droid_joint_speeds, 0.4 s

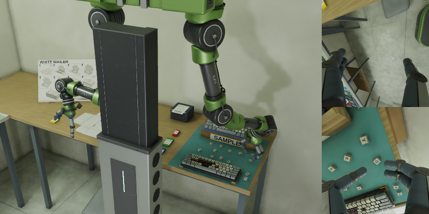R joints 35 9 62 39 -84 67, 441 -385 838, 0 0 -100, -35 -94 0, 34, tips 0 -26 130, 12 25 131, -12 25 131. L joints 91 -14 112 -13 -115 -18, 47 523 977, -4 36 -93, -27 -90 -33, 126, tips 0 75 145, 12 -74 147, -12 -74 147. Torso joints 833. Base. Camera -1126 -686 1933, 78 42 -47, 47 -88 0

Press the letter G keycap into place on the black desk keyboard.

[0.00, 0.02, -0.03, 0.00, 0.01, 0.02, 0.73, 0.000, 0.000, 0.000, 0.000, 0.000, 0.000, 0.000, 0.000, 0.000, -0.01, 0.00, 0.00, 0.00, 0.00, 0.01, 0.00, 0.000, 0.000, 0.000, 0.000, 0.000, 0.000, 0.000, 0.000, 0.000, 0.000, 0.000, 0.000, 0.000]
